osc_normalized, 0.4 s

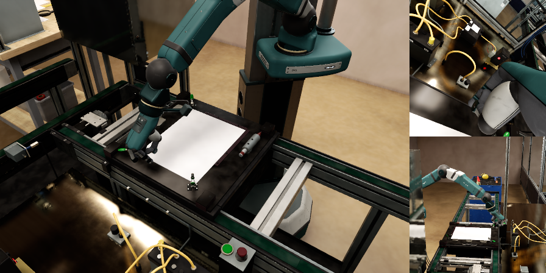R 456 -553 114, -7 13 -99, 55 -83 -15, 0, tips 21 44 80, 18 45 124, 6 44 75. Camera 1088 -510 721, -75 13 -65, 18 98 -1

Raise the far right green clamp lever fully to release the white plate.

[-0.262, -0.264, -0.003, -0.175, 0.193, 0.346, 1.00, 0.000, 0.000, 0.000, -0.007, 0.010, 0.004, 0.000, 0.000, 0.000]
